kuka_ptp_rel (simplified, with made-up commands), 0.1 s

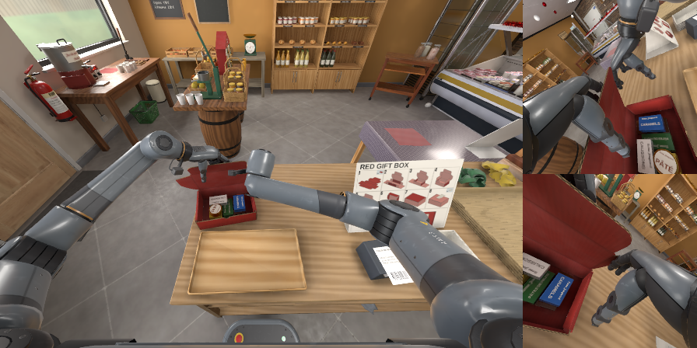R joints 52 29 -65 97 23 -79 74, 602 20 997, 1 0 -100, 100 3 1, 92, tips 16 -8 123, 28 100 124, 6 102 124, -13 40 67. L joints 31 54 -27 86 -88 56 137, 600 166 1056, 11 -16 -98, -56 80 -20, 73, tips 17 14 122, 29 -108 123, 6 -44 75, -13 -40 66. Torso joints 768. Base. Head 0 46. Camera 129 -1 1524, 70 0 -72, 0 -100 0

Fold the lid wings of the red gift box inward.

R: PTP_REL {A1 0.25, A2 0.10, A3 0.28, A4 0.34, A5 0.33, A6 -0.44, A7 -0.14}
R: GRIP(95.3)
L: PTP_REL {A1 0.17, A2 -0.04, A3 0.57, A4 0.17, A5 -0.24, A6 0.66, A7 0.39}
L: GRIP(57.9)
L: SET_index({index_x 0.0, index_y 1.4, index_z 0.1})
SET_torso({t1 -4.1})
